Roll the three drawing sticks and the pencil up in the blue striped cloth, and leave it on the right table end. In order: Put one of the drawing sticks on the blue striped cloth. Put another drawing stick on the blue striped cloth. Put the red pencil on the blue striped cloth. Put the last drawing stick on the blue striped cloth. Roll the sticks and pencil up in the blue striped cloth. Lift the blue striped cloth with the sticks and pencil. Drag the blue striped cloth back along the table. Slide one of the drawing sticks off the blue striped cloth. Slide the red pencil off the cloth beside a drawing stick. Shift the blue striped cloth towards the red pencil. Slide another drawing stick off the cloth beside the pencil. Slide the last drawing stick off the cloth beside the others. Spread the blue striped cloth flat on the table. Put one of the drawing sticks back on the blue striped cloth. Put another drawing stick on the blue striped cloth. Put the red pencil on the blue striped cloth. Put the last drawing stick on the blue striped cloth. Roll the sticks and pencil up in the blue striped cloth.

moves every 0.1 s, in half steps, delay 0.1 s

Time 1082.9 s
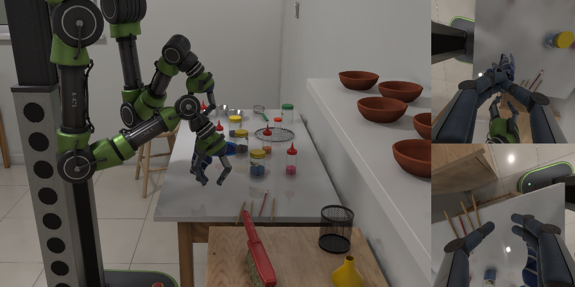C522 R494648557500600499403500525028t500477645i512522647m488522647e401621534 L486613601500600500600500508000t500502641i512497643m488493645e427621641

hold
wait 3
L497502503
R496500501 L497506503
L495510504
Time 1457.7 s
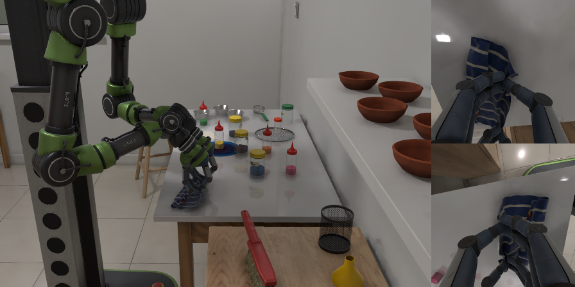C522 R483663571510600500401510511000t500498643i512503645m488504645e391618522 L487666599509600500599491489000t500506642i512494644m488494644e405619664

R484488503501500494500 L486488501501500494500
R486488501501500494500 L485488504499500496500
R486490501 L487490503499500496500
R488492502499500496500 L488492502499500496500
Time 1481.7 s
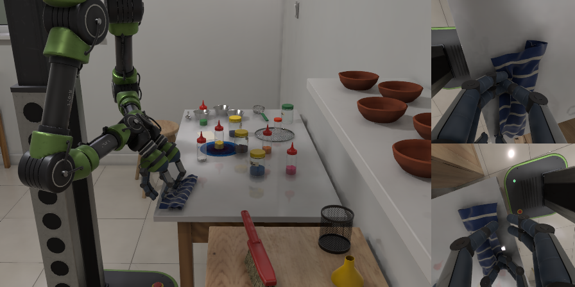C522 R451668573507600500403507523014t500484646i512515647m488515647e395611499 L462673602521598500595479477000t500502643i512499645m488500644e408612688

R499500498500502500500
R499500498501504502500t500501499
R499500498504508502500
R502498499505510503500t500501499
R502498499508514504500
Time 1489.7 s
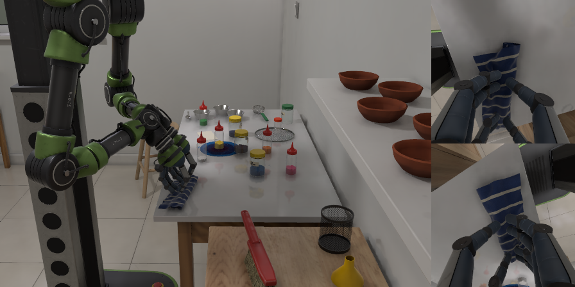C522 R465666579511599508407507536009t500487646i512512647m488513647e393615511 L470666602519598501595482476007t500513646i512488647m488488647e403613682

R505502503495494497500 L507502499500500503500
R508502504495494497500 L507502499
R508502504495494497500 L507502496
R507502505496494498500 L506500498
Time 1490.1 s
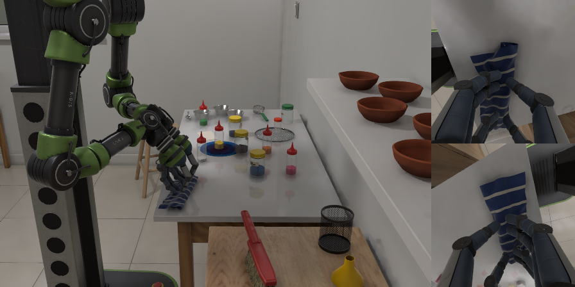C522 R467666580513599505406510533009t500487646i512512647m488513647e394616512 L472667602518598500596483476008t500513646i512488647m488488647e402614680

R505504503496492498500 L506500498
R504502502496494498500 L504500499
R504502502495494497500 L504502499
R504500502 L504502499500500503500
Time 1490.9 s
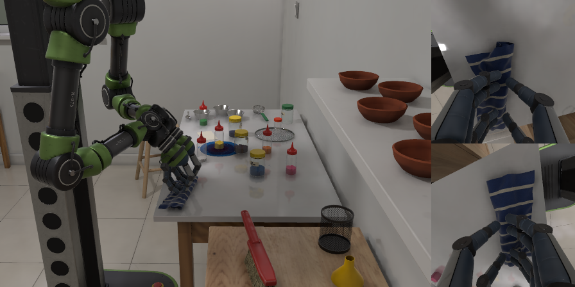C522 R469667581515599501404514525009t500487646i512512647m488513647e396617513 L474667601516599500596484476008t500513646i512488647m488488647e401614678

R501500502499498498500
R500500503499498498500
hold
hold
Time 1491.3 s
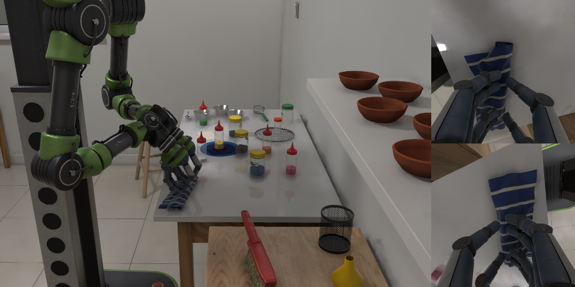C522 R469667581516599500404515524009t500487646i512512647m488513647e396617513 L474667601516599500596484476008t500513646i512488647m488488647e401615677

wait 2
R499502498 L500500500
L500502500
R499506498 L502504499
R500506500500498500500 L502506499500498500500
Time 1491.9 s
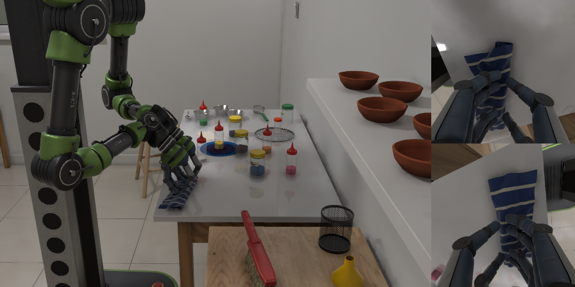C522 R469667581516599500404516524009t500487646i512512647m488513647e396617513 L474667601516599500596484476008t500513646i512488647m488488647e401615677

R499508498
R499506498 L502504499
hold
hold
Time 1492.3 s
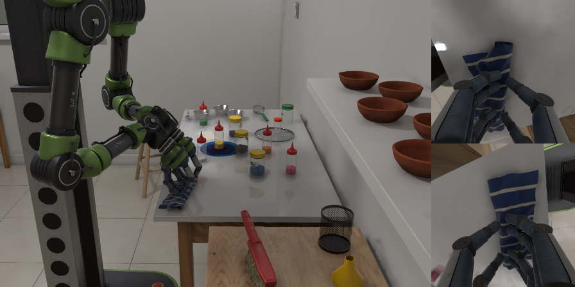C522 R469668581516599500404516523009t500487646i512512647m488513647e396616513 L474668601516599500596484477008t500513646i512488647m488488647e402615677

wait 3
R500502500 L498502501
hold
hold
R498502501 L500502500
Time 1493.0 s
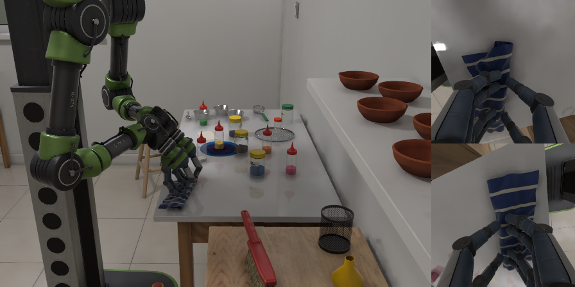C522 R469669581516599500404516523009t500487646i512512647m488513647e396616513 L474669601516599500596484477008t500513646i512488647m488488647e402615677

hold
R500502500 L500502500
L500502500
hold
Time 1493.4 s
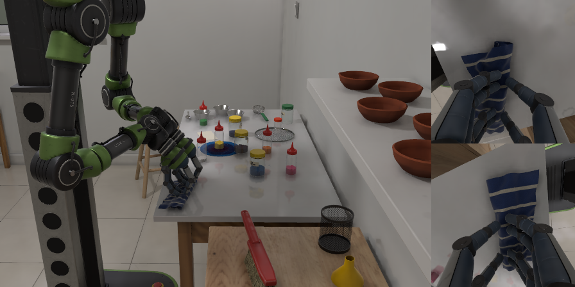C522 R469669581516599500404516523009t500487646i512512647m488513647e396616513 L475669601516599500596484477008t500513646i512488647m488488647e402615677

hold
hold
R500500500 L500500500
R503502500 L503500497
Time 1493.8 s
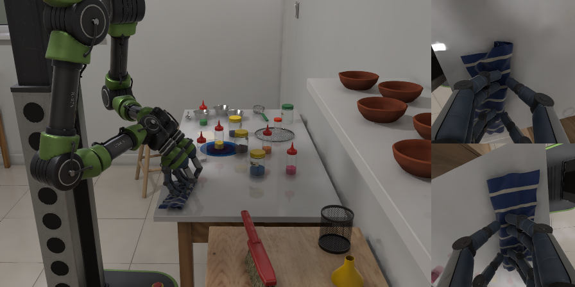C522 R469669581516599500404516523009t500487646i512512647m488513647e396616513 L475669601516599500596484477008t500513646i512488647m488488647e402615677

R507502499 L506502498
R509502498 L507502496
R509502498 L507502499
R507502496 L509502498
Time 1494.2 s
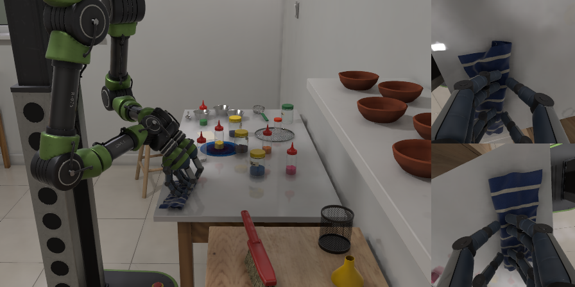C522 R470670580516599500404516523009t500487646i512512647m488513647e396617513 L476670600516599500596484477008t500513646i512488647m488488647e402615676

R506502498 L509502498
R506502498 L509502498
R509502498 L509502498
R509502498 L509502498
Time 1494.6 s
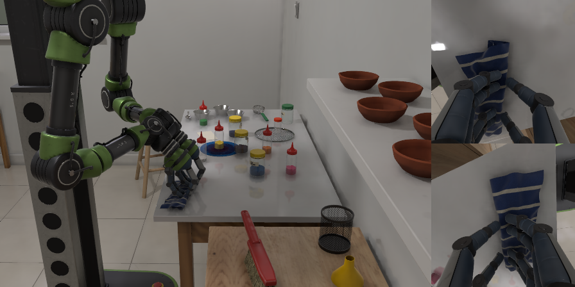C522 R472670580516599500404516523009t500487646i512512647m488513647e395617514 L477670600516599500596484477008t500513646i512488647m488488647e402616674

R509502498 L507502496
R507502499 L506502498
R509502498 L507502499
R507502496 L507502499
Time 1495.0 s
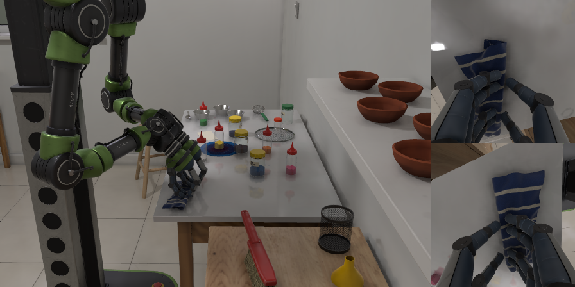C522 R473671580516599500404516523009t500487646i512512647m488513647e395617515 L479671600516599500596484477007t500513646i512488647m488488647e402616673

R507502496 L509502498
R509502498 L509502498i500499500
Lm500499500
hold
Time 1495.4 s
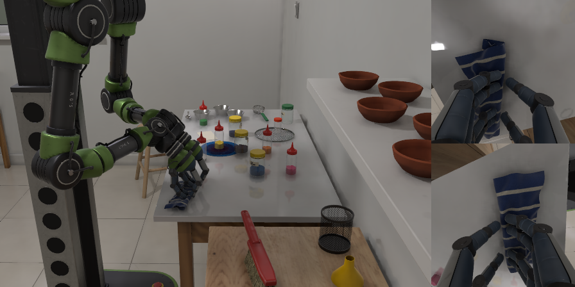C522 R475671579516599500404516523009t500487646i512512647m488513647e395617516 L480671599516599500596484477007t500513646i512489646m488489646e402616672

Ri500501500
hold
hold
R502500499 L502500499i500499501m500498501
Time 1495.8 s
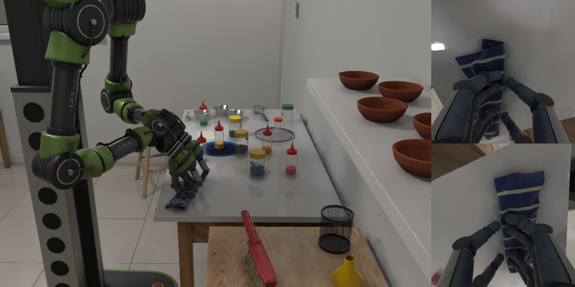C522 R475671579516599500404516523009t500487646i512512647m488512647e395617516 L481671599516599500596484477007t500513646i512488646m488489646e402617672

R502498499
R504498499498500501500 L504500499
R504496499 L506500498500502500500
R507496499498502501500 L509500498i500499500
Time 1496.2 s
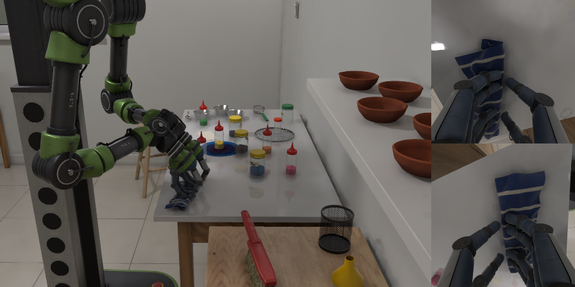C522 R476671579516599500404515523009t500487646i512513647m488512647e395617517 L481671599516599500596484477008t500513646i512488647m488488646e402617671

R506498498 L509500498
R506498498 L509500498m500498501
R506500498 L509500498498500501500
R506498498 L507500496
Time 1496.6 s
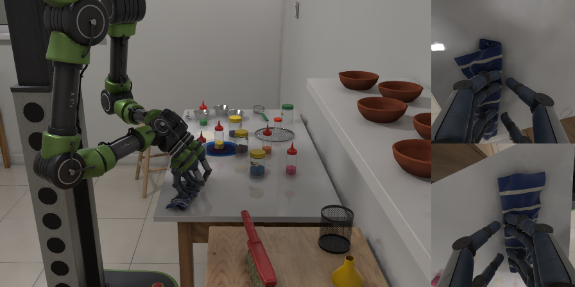C522 R477670579515599499404515524009t500487646i512513647m488513647e395618518 L483670599516599500596485476008t500513646i512487647m488488647e403617670

R506500498 L506500498
R506498498 L507500499i500501500
R507500499 L507498499m500500499
R507500499 L509498498m500501500
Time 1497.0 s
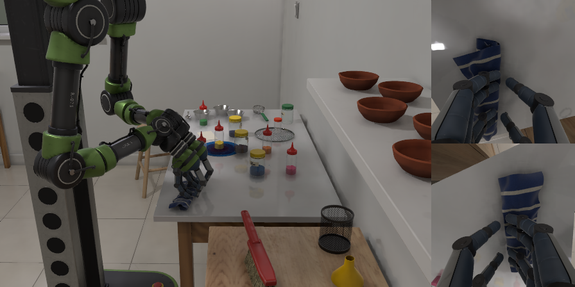C522 R478670578515599499404515524009t500487646i512513647m488513647e395618519 L484671599515599500596485476009t500513646i512488647m488487647e403617669

R506500498
Lm500501500
L500500500
hold
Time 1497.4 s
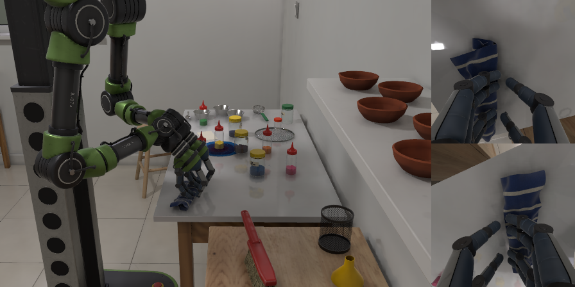C522 R479670578515599499404515524009t500487646i512513647m488513647e395618519 L485670598515599500596485476008t500513646i512488647m488488647e403618668

hold
R498496501 L500496500
R498492501 L497492500502500499500
R496488501502500499500 L496486501
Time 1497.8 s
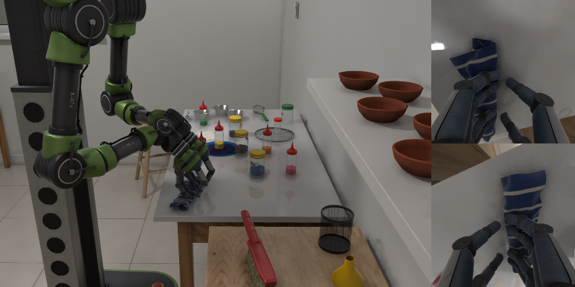C522 R479670578515599499404515524009t500487646i512513647m488513647e395618519 L485670598515599500596485476008t500513646i512488647m488488647e403618668

R494488499 L494484502
R492488499502498499500 L493484504500498497500
R490488500 L489486506
R486488501 L485490507
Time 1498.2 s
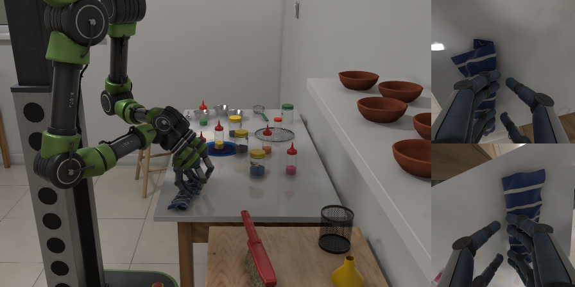C522 R478668578516599500404515523009t500487646i512513647m488513647e395618519 L484668599516599500596484477008t500513646i512488647m488488647e403617669

R484490500 L484492508
R483494501 L482494507
R483496501 L479496506
R481498502 L479498506
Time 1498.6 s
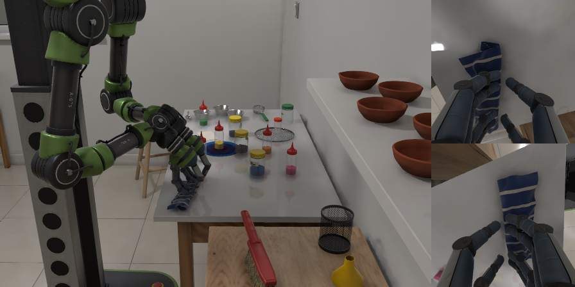C522 R476667578516599500404516523009t500487646i512513647m488513647e394617517 L482666600517599500596484477008t500513646i512488647m488488647e402617671

R483498501 L479498506
R484500500 L482498507
R487500500 L487500506
hold
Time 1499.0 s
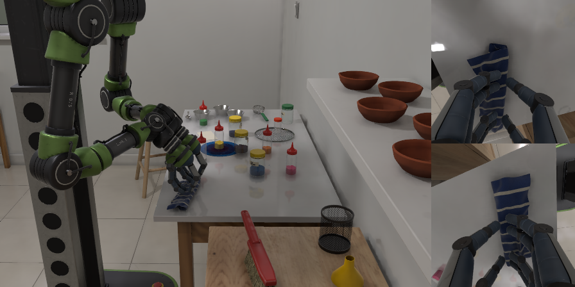C522 R473666579516599500404516523009t500487646i512513647m488513647e394617515 L478666601517599500596484477008t500513646i512488647m488488647e401616674

hold
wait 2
R498502501 L497502500
R497502503 L497504500
R497506503 L496508498
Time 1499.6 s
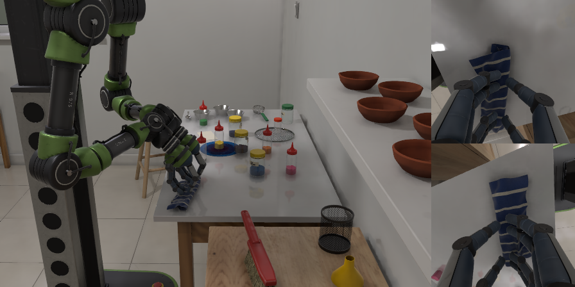C522 R472667579516599500404515523009t500487646i512513647m488513647e394617514 L478666601517599500596484477008t500513646i512488647m488488647e401615675

R497506505 L493510498500502500500
R497508505502502499500 L492512496
R497510505 L492512496
R495510504 L495510497
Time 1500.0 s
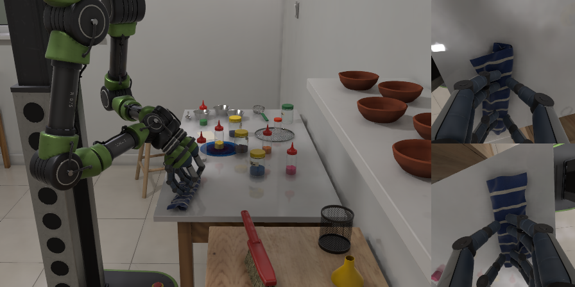C522 R472668580516599500404516524009t500487646i512513647m488513647e395617514 L477668601517599500596484476008t500513646i512488647m488488647e401615675

R495510504 L496510498500500503500
R495510504498500501500 L496510498
R497508503 L499508498500500503500
R498506501 L499504498
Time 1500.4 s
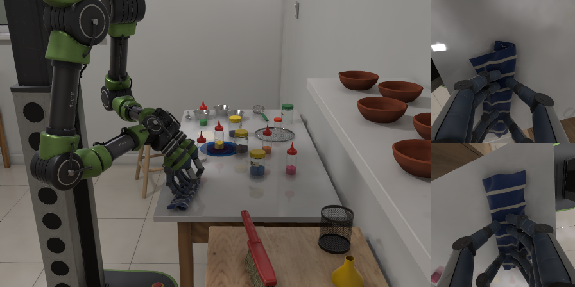C522 R471670580516599500404516524009t500487646i512513647m488513647e395617514 L476670601516599500596485476008t500513646i512488647m488488647e401615675

hold
R500500500501500502500
hold
hold
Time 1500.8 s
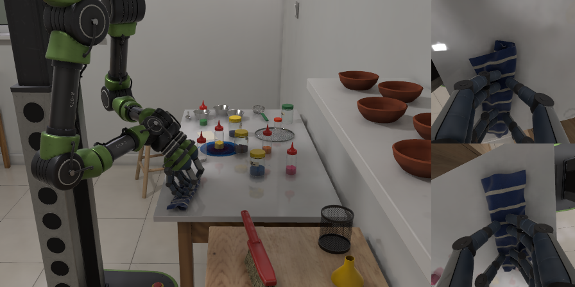C522 R471670580516599500404515524009t500487646i512513647m488513647e396617514 L476671600515599500596485476007t500513646i512488647m488489646e401615675

Lm500499501
hold
hold
Lm500498501
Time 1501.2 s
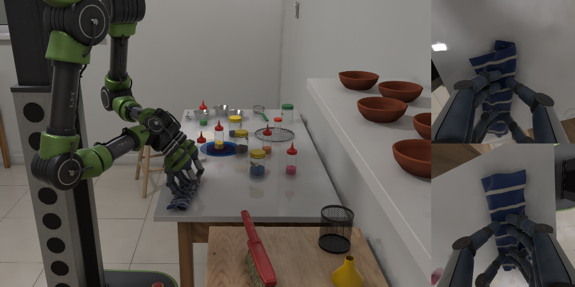C522 R471670580515599500404515524009t500487646i512513647m488513647e395617514 L476671600515599500596485476007t500513646i512488647m488489647e401615675

hold
hold
hold
Lm500497500
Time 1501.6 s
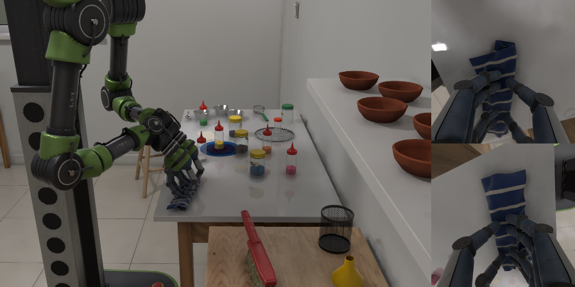C522 R471670580515599500404515524009t500487646i512513647m488513647e395617514 L476670600515599500596485476007t500513646i512488647m488489647e401615675

hold
R498502501 L500502500
Lm500498501
R500502500 L500500500
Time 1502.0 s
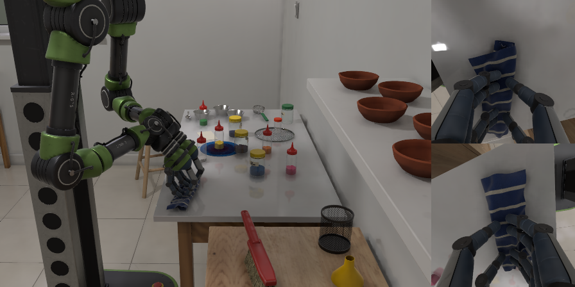C522 R471671580515599500404515524009t500487646i512513647m488513647e395617514 L476671600515599500596485476008t500513646i512488647m488487646e401615675

hold
hold
hold
hold
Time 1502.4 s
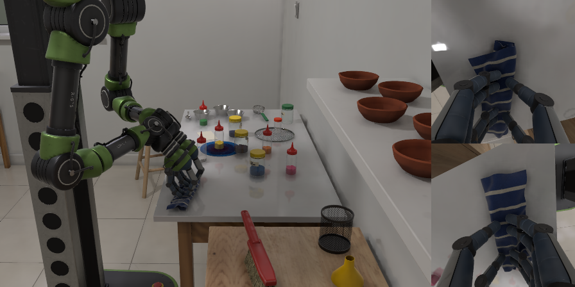C522 R471671580515599500404515524009t500487646i512513647m488513647e395617514 L476671600515599500596485476008t500513646i512488647m488487646e401615675

R500500500 L502500499m500499501
R502502499 L503500497
R504502499 L506502498
R506502498 L509500498
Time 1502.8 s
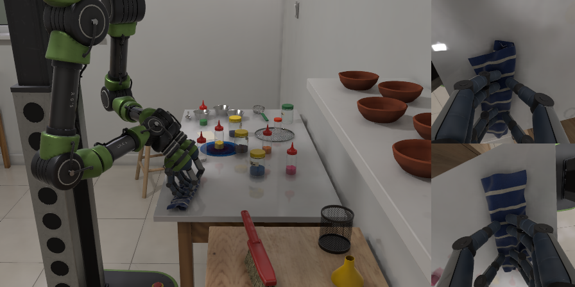C522 R472671580515599500404515524009t500487646i512513647m488512647e395617515 L476670600515599500596485476008t500513646i512488647m488488647e401615675

R507502496 L509500498
R507500496 L509500498
R507500499 L507500496
R507500499 L509500498
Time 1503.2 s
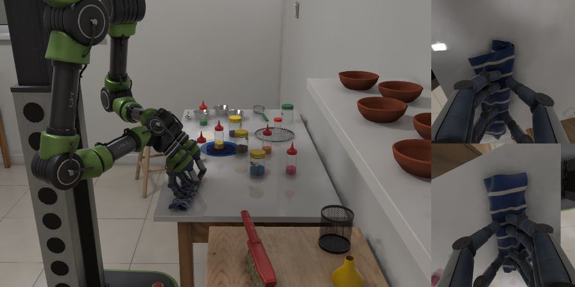C522 R473671580515599501404515524009t500487646i512513647m488512647e395617515 L478670600515599500596485476008t500513646i512488647m488488647e402616674

R507500499 L509500498
R507500496 L509500498
R506500498 L509500498
R506500498 L509500498
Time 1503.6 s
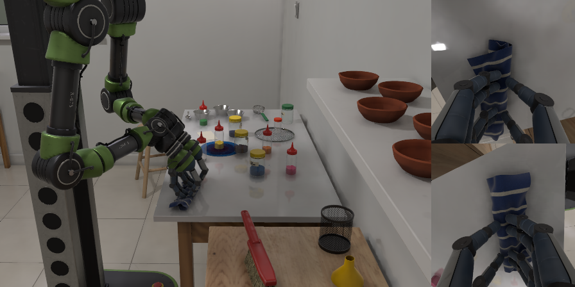C522 R474671580515599500404515524009t500487646i512513647m488512647e395617516 L480670600515599500596485476008t500513646i512488647m488488647e402616672

R507500499 L509500498
R507500499 L507500496
R507502499 L507498496
R506502498 L507500496
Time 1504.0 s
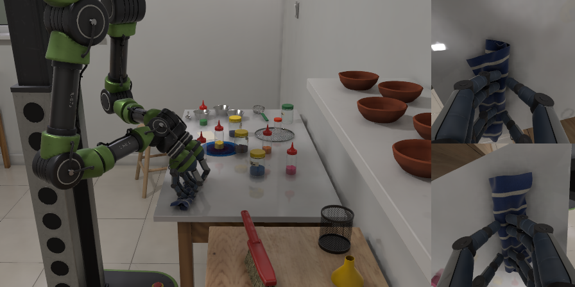C522 R476671579515599500404515524009t500487646i512513647m488512647e395617517 L481671599515599500596485476008t500513646i512488647m488487647e402617671

R506502498 L507500499
Ri500499500 Lm500501500
hold
R500500500 Lm500501499
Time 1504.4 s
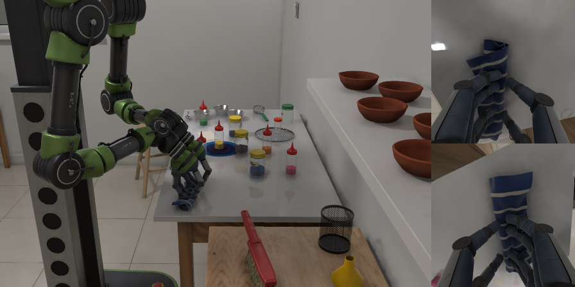C522 R477671579515599501404515524009t500487646i512512647m488512647e395618518 L482671599515599500596485476008t500513646i512488647m488487647e403617670

hold
hold
hold
Rm500501500
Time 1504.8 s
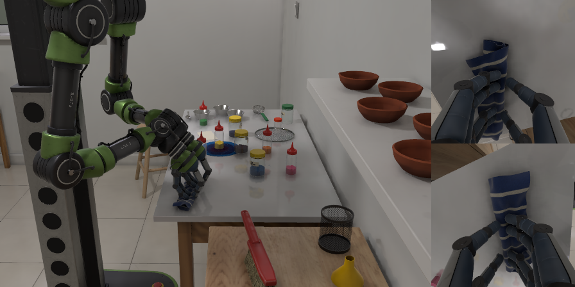C522 R477671579515599500404515524008t500487646i512512647m488512647e395618518 L482671599515599500596485476008t500513646i512488647m488488646e403617670

hold
hold
hold
hold
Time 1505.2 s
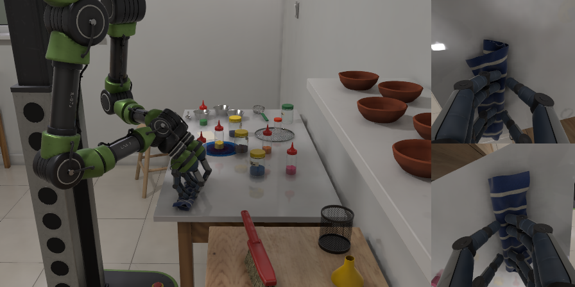C522 R477671579515599500404515524009t500487646i512512647m488512647e395618518 L482671599515599500596485476008t500513646i512488647m488488646e403617670

hold
Ri500501500
hold
hold
